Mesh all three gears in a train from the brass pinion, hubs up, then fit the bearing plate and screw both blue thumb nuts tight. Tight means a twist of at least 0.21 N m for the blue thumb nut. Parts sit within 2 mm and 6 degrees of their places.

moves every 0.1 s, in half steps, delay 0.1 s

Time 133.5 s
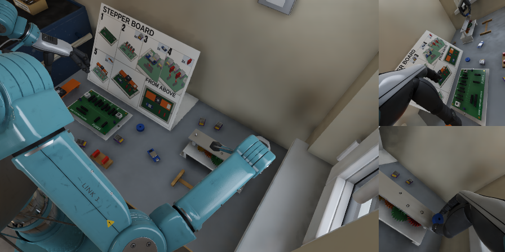C554 R555668334500600500562500579012t515528624i516565625m507544565e487623269 L413655401500600500405500467096t515512623i521394624m504394625e322631392

R500506500t500508498i500493498m500501498
Rt501510498i501491498
R500500500t501511498
Ri502490498
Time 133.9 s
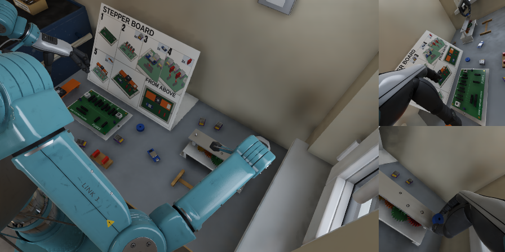C554 R555668334500600500562500579012t515528624i515565625m507545563e487623269 L413655401500600500405500467096t515512623i521394624m504394625e322631392

hold
hold
hold
hold
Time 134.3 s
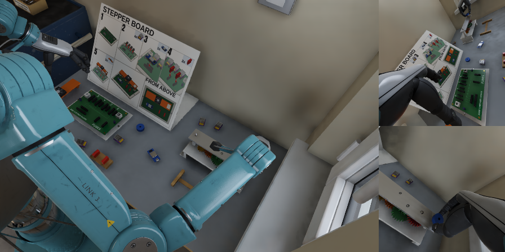C554 R555668334500600500562500579012t515528624i516565625m507545563e487623269 L413655401500600500405500467096t515512623i521394624m504394625e322631392

Rt501508498i501492498
R500502498500508500500t500506499i500494499
R500502498500518500500t500504499i500496499m500499502
R500502500500532500500t500503499i500496499m500499503
R500504500500544500500i500497499m500499504
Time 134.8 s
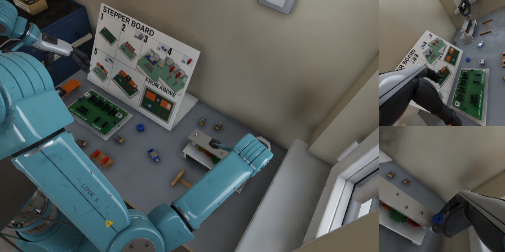C554 R555668334500600500571500570013t515527624i515565626m507544564e485625270 L413655401500600500405500467096t515512623i521394624m504394625e322631392

R500502500500558500500t500503499m500500504
R500502500500566500500i500498500m500500504
R502502502500572500500t501505499i501495499
R502502502500576500500t501508499i501491498m500500499
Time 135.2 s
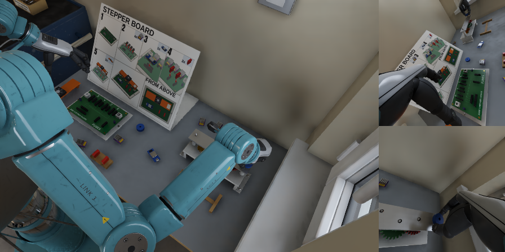C554 R555669334500600500595500531012t515528624i515566626m507544569e481632277 L413655401500600500405500467096t515512623i521394624m504394625e322631392

R500500500498574498500t501507499m500500497
R500500500498572498500t500506499i501493498
R500502500498568500500t500505499i501495499
R500502500500564500500t500504499i501497499
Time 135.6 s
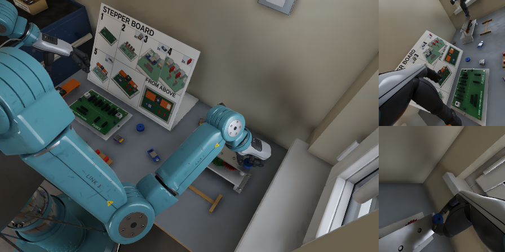C554 R555669334500600500598500479012t515527625i515565625m507544566e479638290 L413655401500600500405500467096t515512623i521394624m504394625e322631392

R500502500500556500500t500503499m499500501
R500502502498548500500i500498499m499500502
R500504500498536500500m500500503
R500504500498524500500t501508499i501494499m500500502
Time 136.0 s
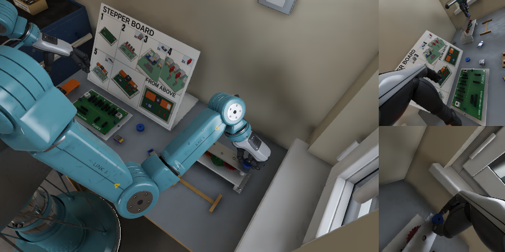C554 R555669334500600500584500446013t515527624i515566625m506544568e480639301 L413655401500600500405500467096t515512623i521394624m504394625e322631392

R502502500500514500500t501511498i501490498m500500499
Rt501511497m500500497
Rt501509498i501492498
Rt501507499i501495499m500500497
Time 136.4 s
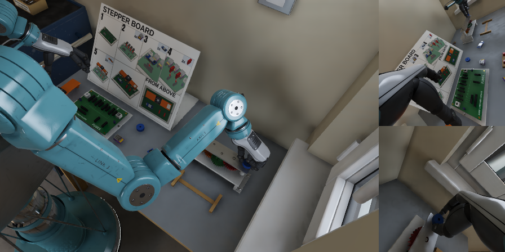C554 R555670334500600500581500441012t515527624i515564625m506544566e481639303 L413655401500600500405500467096t515512623i521394624m504394625e322631392

Rt501505499i501497499m500501498
R500500500t501504499i500498499m500500501
R498502500i500499500m500500503
Rm500500504
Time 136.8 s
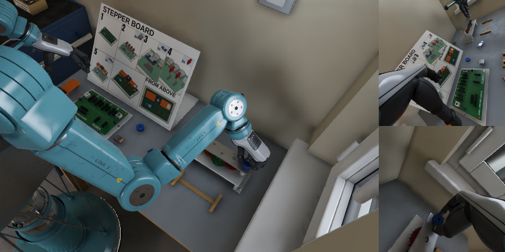C554 R555670334500600500581500441013t515527624i515565625m506544566e480640303 L413655401500600500405500467096t515512623i521394624m504394625e322631392

R500502500t500507499i500495499
R500502500i500494499m500501500
Rt500505499i500496499m500500499
R500502500t501504499
Rt500503499i500497499m500499501
R500504500i500498499m500500502
Rt500503500m500500503
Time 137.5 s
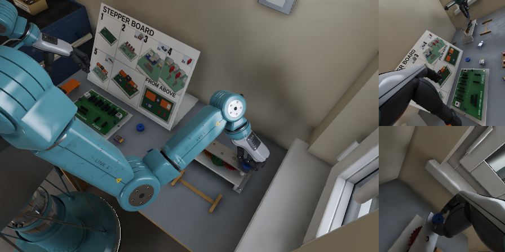C554 R555670334500600500581500441013t515527624i515565625m507544567e480640303 L413655401500600500405500467096t515512623i521394624m504394625e322631392

Rt500504499i500497499
R500504500t500508498i501493499m499500500
Rt501511497i502489498m500500497
R500504498
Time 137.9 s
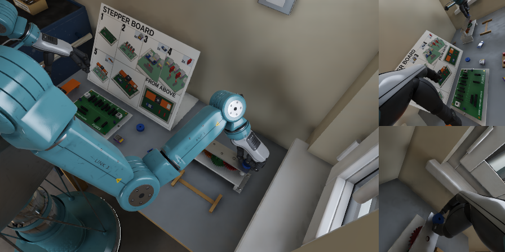C554 R555670335500600500581500441012t515528624i515565625m506544569e480640303 L413655401500600500405500467096t515512623i521394624m504394625e322631392

R500500500m500500497
Ri501491498m500500497
Rm500500497
hold
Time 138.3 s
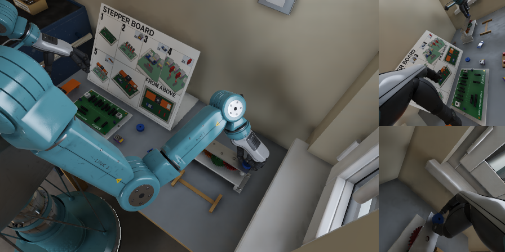C554 R555670334500600500581500441011t515528624i515565626m506544565e480640303 L413655401500600500405500467096t515512623i521394624m504394625e322631392

Rm500501498
hold
Rt501504499i501496499m500500502
Rt500496500i500504500m500499503
Rt498495500i501505500m500499504
Rt493497500i506503500
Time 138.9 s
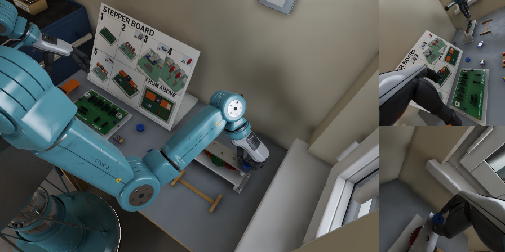C554 R555670335500600500581500441014t515526624i516567626m507544565e480640303 L413655401500600500405500467096t515512623i521394624m504394625e322631392

R502500500t488502500i512498500m500500503
Rt485507500i514494500
Rt489508500i510492500m500500502
Rt496509500i503492500
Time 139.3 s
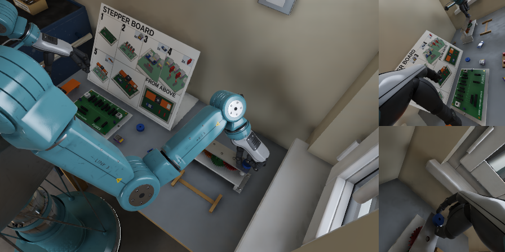C554 R555670335500600500581500441012t501528624i529565626m506544569e480640303 L413655401500600500405500467096t515512623i521394624m504394625e322631392

Rt504510499i497491498m500500501
Rt508510499i494490497
Rt508505500i495493498m500500501
Rt508504500
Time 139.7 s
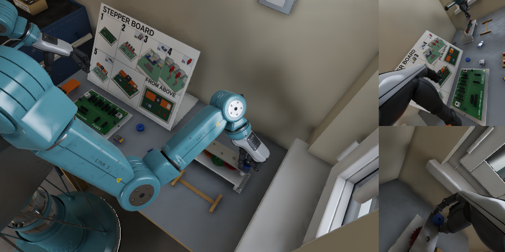C554 R555670335500600500581500441001t500535624i529559625m506544570e480640303 L413655401500600500405500467096t515512623i521394624m504394625e322631392

Rt509504499i495495498
Rt510504499i494495498
Rt511504498i493495497
Rt512506498i493494497
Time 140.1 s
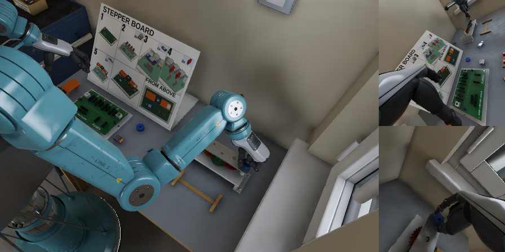C554 R555670335500600500581500441006t504531624i525562626m506544570e480640303 L413655401500600500405500467096t515512623i521394624m504394625e322631392

Rt512507498i493493498m500500501
Rt511509498i494492498
hold
R500500500t505500500i498501500
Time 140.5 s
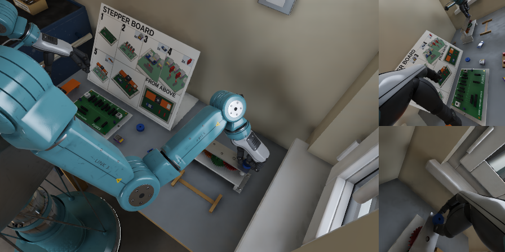C554 R555670335500600500581500441012t513527625i516565626m506543571e480640303 L413655401500600500405500467096t515512623i521394624m504394625e322631392

Rt503497500i499504500
Rt502496499i499505499
Rt497498499i503503499
Rt489501500i510500500
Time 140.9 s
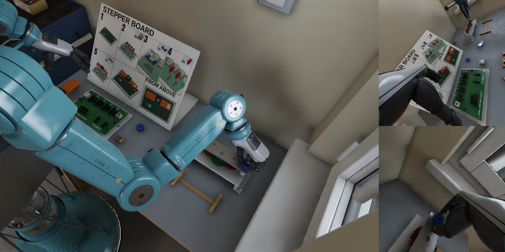C554 R555670335500600500581500441017t516524624i515568625m507544571e480640303 L413655401500600500405500467096t515512623i521394624m504394625e322631392

Rt484505500i515495500
Rt485508500i514492500
Rt493509500i507492500
Rt501509499i499491499
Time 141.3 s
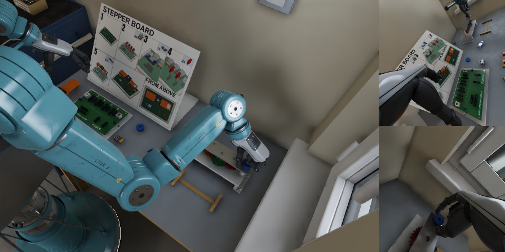C554 R555670335500600500581500441012t501528624i529565626m506544571e480640303 L413655401500600500405500467096t515512623i521394624m504394625e322631392

Rt507510499i494490498
Rt509506500
hold
Rt508505500i495494498
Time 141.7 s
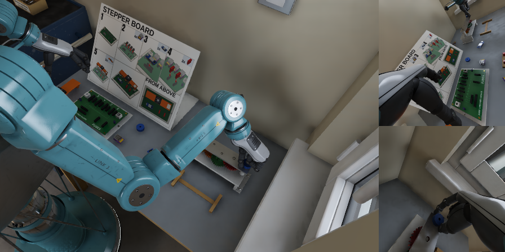C554 R555670335500600500581500441003t501534624i529559626m506544571e480640303 L413655401500600500405500467096t515512623i521394624m504394625e322631392

Rt509505499i494494498
Rt511505498i493495497
Rt512505498i493494497
Rt512507498i493493497
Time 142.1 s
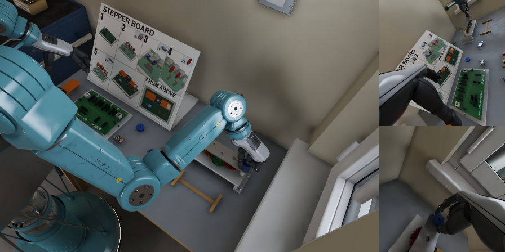C554 R555670335500600500581500441008t505530624i524563626m506544571e480640303 L413655401500600500405500467096t515512623i521394624m504394625e322631392

Rt512508498i494492498
Ri495491498
Rt506500500i497500500
Rt504498499i499502499
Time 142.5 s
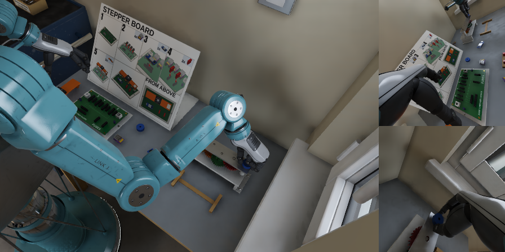C554 R555670334500600500581500441012t514528625i515565626m506544571e480640303 L413655401500600500405500467096t515512623i521394624m504394625e322631392

Rt503496499i499505499
Rt500497499i501504499
Rt493499500i507501500
Rt485504500i513497500
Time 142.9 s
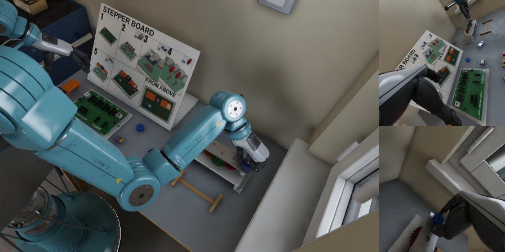C554 R555670335500600500581500441018t515524624i516569625m507544571e480640303 L413655401500600500405500467096t515512623i521394624m504394625e322631392

Rt484508500i515493500
Rt489509500i510492500
Rt498509500i502491500
Rt505510500i496490499
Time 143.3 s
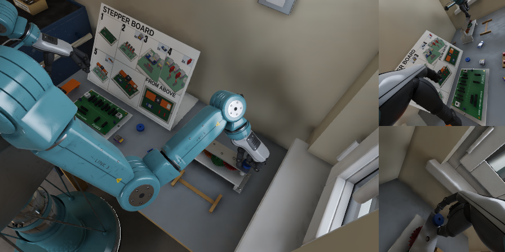C554 R555670335500600500581500441009t499530624i531563625m506544571e480640303 L413655401500600500405500467096t515512623i521394624m504394625e322631392

Rt508510499i494490498
Rt509505500i495493498
Ri495493497
Rt509504499i494494497
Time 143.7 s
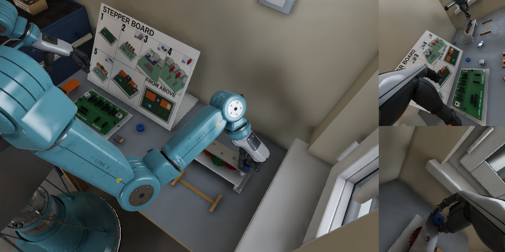C554 R555670334500600500581500441003t501534624i529560626m506544571e480640303 L413655401500600500405500467096t515512623i521394624m504394625e322631392

Rt510505498i493494497
Rt511505498i492494497
Rt512506498i493493497
Rt511507498i493492497
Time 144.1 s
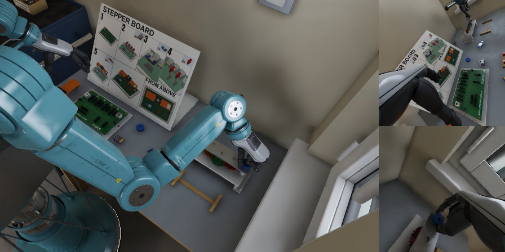C554 R555670334500600500581500441008t506531624i524564626m506544571e480640303 L413655401500600500405500467096t515512623i521394624m504394625e322631392

Rt510508498i495491498
hold
Rt503499500i498501500
Rt502496500i499504500
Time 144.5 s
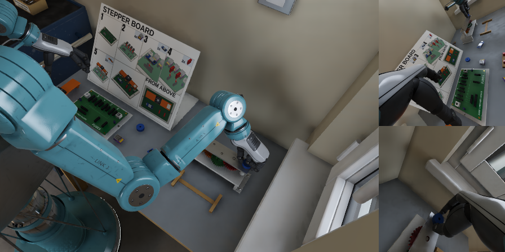C554 R555670334500600500581500441011t515528625i515565626m507544571e480640303 L413655401500600500405500467096t515512623i521394624m504394625e322631392

Rt501496500
Rt496497500i505503500
Rt488501500i511499500
Rt483506500i515495500
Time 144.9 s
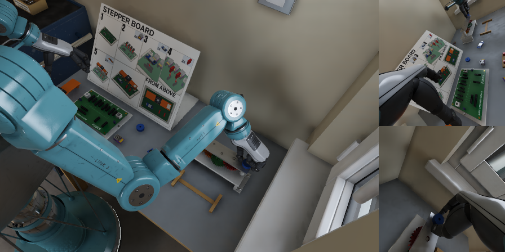C554 R555670335500600500581500441018t514524625i517569626m507544571e480640303 L413655401500600500405500467096t515512623i521394624m504394625e322631392

Rt486508499i513493499
Rt495509499i506492499
Rt503510499i498491498
Rt507510499i494490498
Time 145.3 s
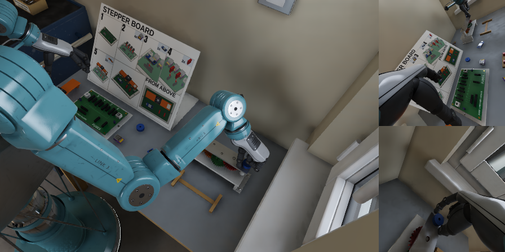C554 R555670335500600500581500441005t499532624i532561625m506544571e480640303 L413655401500600500405500467096t515512623i521394624m504394625e322631392

Rt508506500
hold
Rt508504499i495494498
Rt509504499i493495498
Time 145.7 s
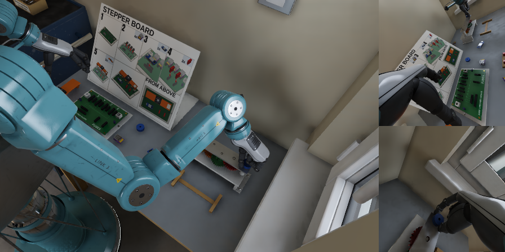C554 R555670335500600500581500441002t502534624i529559626m506544571e480640303 L413655401500600500405500467096t515512623i521394624m504394625e322631392

Rt511504499i493495498
Rt512505498i493494497
Rt511507498i493493498
Rt511508497i494492497
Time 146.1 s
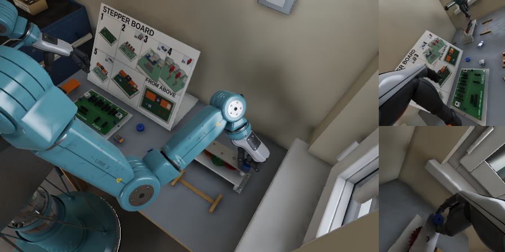C554 R555670334500600500581500441009t508529624i521563626m506544571e480640303 L413655401500600500405500467096t515512623i521394624m504394625e322631392

Ri496492498
Rt505500500i497501500
Rt503498500i498504500
Rt502496500i499505500
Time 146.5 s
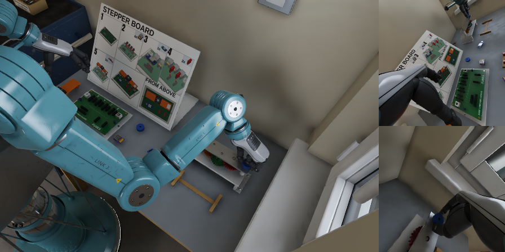C554 R555670334500600500581500441013t515526625i515566626m506544571e480640303 L413655401500600500405500467096t515512623i521394624m504394625e322631392

Rt498497500i502503500
Rt491499500i509501500
Rt484504500i514496500
Rt484508500i515493500
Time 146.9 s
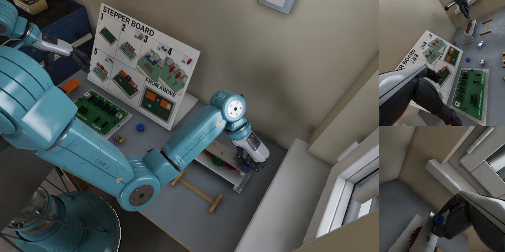C554 R555670335500600500581500441018t513524625i518569626m506544571e480640303 L413655401500600500405500467096t515512623i521394624m504394625e322631392

Rt491509499i509492499
Rt500510499i501491498
Rt507510499i495490498
Rt508509499i494491498
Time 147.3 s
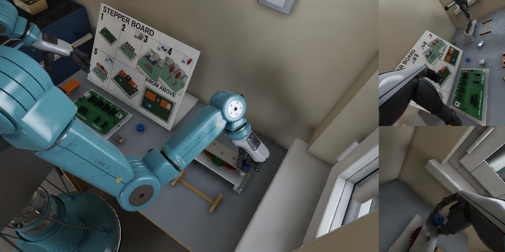C554 R555670335500600500581500441003t500534624i531559625m506544571e480640303 L413655401500600500405500467096t515512623i521394624m504394625e322631392

Rt508505500i495493499
Ri495494498
Rt509504499i494495497
Rt510504498i493495497
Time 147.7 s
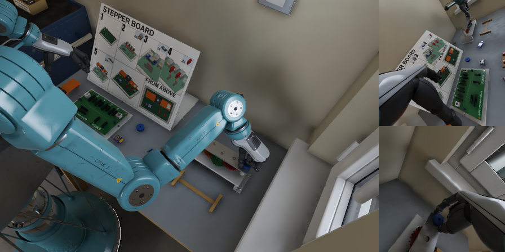C554 R555670335500600500581500441003t502533624i528560626m506544571e480640303 L413655401500600500405500467096t515512623i521394624m504394625e322631392

Rt512505498i493495497
Rt512506498i493494498
Rt512508498i494493498
R500500500t510509498i495492498
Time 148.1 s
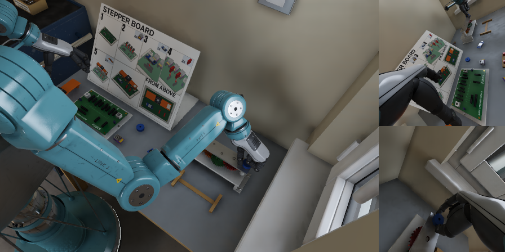C554 R555670334500600500581500441011t509528624i520564626m506544571e480640303 L413655401500600500405500467096t515512623i521394624m504394625e322631392

Rt508510498
Rt504499500i498502500
Rt503496500i499505500
Rt501496500
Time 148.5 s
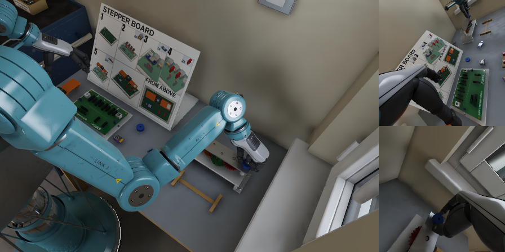C554 R555670334500600500581500441014t515526625i515566626m506544571e480640303 L413655401500600500405500467096t515512623i521394624m504394625e322631392

Rt495499500i506502500
Rt487503500i512498500
Rt483507500i515493500
Rt488508499i511492499
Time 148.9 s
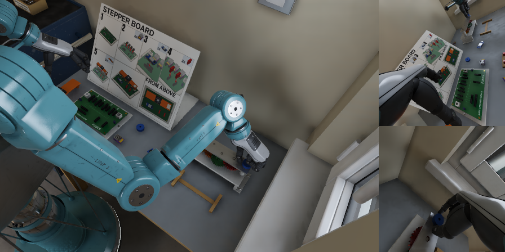C554 R555670335500600500581500441016t507525625i524568626m506544571e480640303 L413655401500600500405500467096t515512623i521394624m504394625e322631392

Rt496509499i504492499
Rt504510499i497491498
Rt507510499i494490498
Rt508506500i494492499
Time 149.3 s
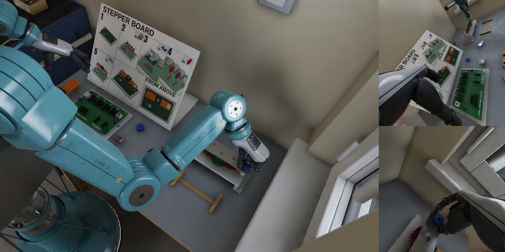C554 R555670334500600500581500441003t500534624i530560625m506544571e480640303 L413655401500600500405500467096t515512623i521394624m504394625e322631392

Rt508505500i495493498
Rt509504499i495493497
Rt510505499i494494497
Rt511505498i493494497
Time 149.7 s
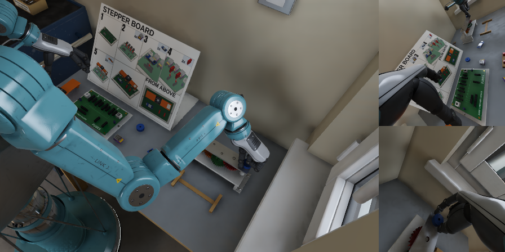C554 R555670334500600500581500441005t502533624i527561626m506544571e480640303 L413655401500600500405500467096t515512623i521394624m504394625e322631392

Rt512506498i493494497
Rt512507498i493492498
Rt511508498i494491498
Rt509509498
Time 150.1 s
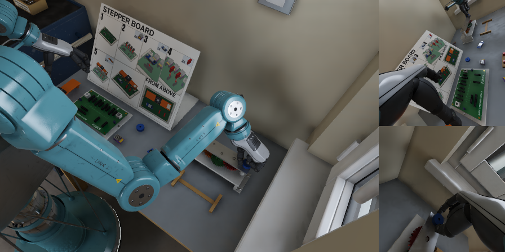C554 R555670334500600500581500441011t511528624i518565626m506544571e480640303 L413655401500600500405500467096t515512623i521394624m504394625e322631392

Rt505499500i498500500
Rt503497499i499503499
Rt502496499i500504499
Rt497497499i503503499
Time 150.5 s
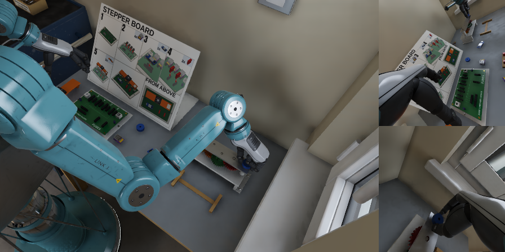C554 R555670334500600500581500441015t516526624i515567626m507544571e480640303 L413655401500600500405500467096t515512623i521394624m504394625e322631392

Rt489500500i510500500
Rt484505500i515496500
Rt485508500i514493500
Rt492509500i507492500
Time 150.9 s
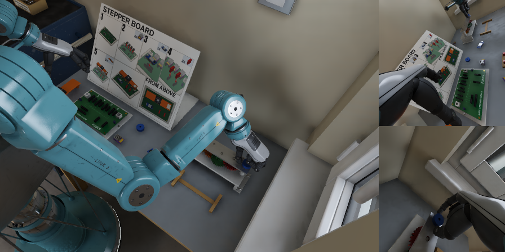C554 R555670335500600500581500441014t504526624i527567625m506544571e480640303 L413655401500600500405500467096t515512623i521394624m504394625e322631392

Rt501509500i499491499
Rt507510499i494490498
Rt509507500
hold
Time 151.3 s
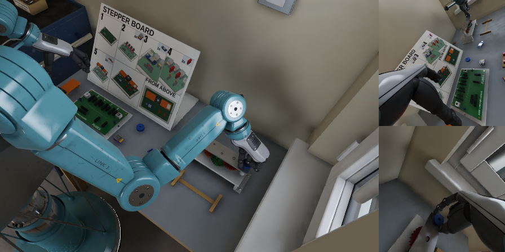C554 R555670335500600500581500441001t501535624i530559625m506544571e480640303 L413655401500600500405500467096t515512623i521394624m504394625e322631392

Rt508504500i495494498
Rt509504499i494494498
Rt510504498i493495497
Rt511505498i493494497
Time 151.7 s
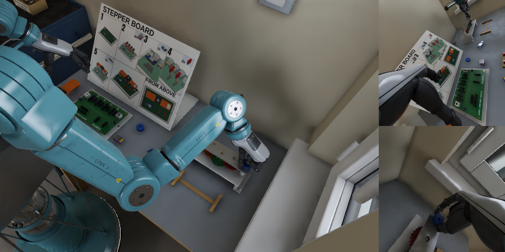C554 R555670334500600500581500441006t504532624i526561626m506544571e480640303 L413655401500600500405500467096t515512623i521394624m504394625e322631392

Rt511506498i493494498
Rt511508498i494493498
Rt510509498i496492498
Rt505500500i496500500
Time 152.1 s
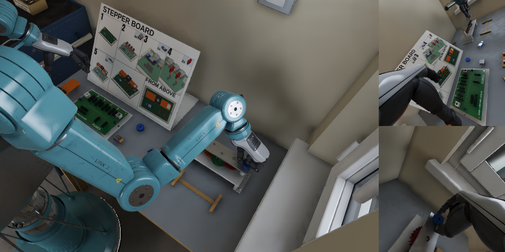C554 R555670334500600500581500441011t512528625i517565626m506544571e480640303 L413655401500600500405500467096t515512623i521394624m504394625e322631392

Rt503498499i498503500
Rt503496499i499505500
Rt500497499i501504499
Rt492499500i507501500
